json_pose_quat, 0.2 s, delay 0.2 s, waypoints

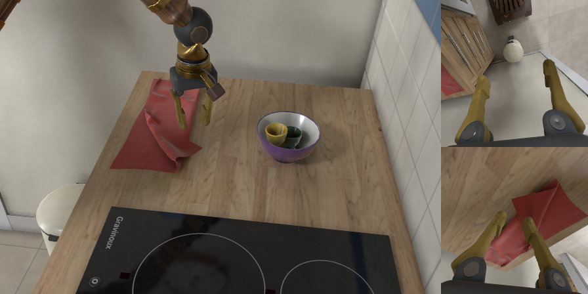R 355 -571 68, 2 1 -100, -42 91 0, 32. L 428 -40 248, 0 1 -100, 0 100 1, 100. Camera -428 -702 640, 77 7 -63, 11 -99 3
{"right": {"position": [0.355, -0.571, 0.068], "rotation": [0.009, -0.217, 0.976, 0.001], "gripper": 0.032}, "left": {"position": [0.428, -0.040, 0.248], "rotation": [0.001, 0.000, -1.000, -0.003], "gripper": 0.100}}

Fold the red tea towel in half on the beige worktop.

{"right": {"position": [0.339, -0.581, 0.048], "rotation": [0.005, -0.238, 0.971, -0.001]}, "left": {"rotation": [0.000, 0.000, -1.000, -0.002]}}
